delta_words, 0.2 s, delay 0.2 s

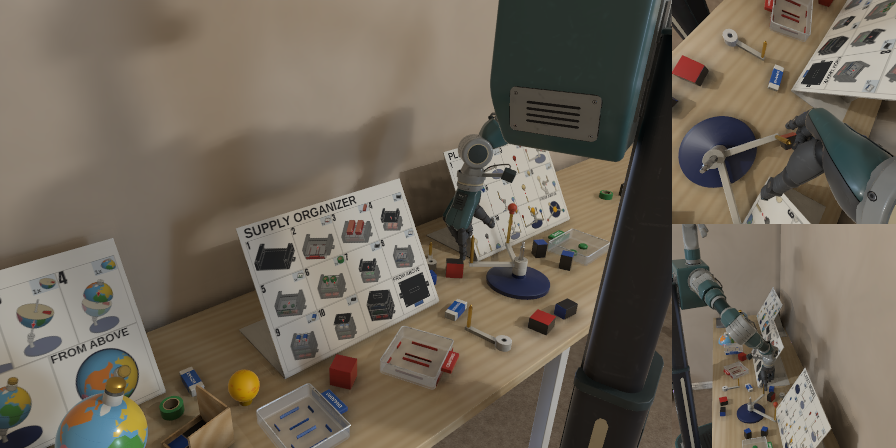R 328 601 1131, 43 87 24, -70 49 -52, 69, tips 15 -12 123, 16 101 125, 6 44 74, -10 41 66, -21 39 60. Base. Camera 709, -1 44 90, 100 2 0

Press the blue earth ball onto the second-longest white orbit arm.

R left 2 up 21 away 2 tipaway 0t500500500i500504498m500500501r500500500l500500500 B500500500
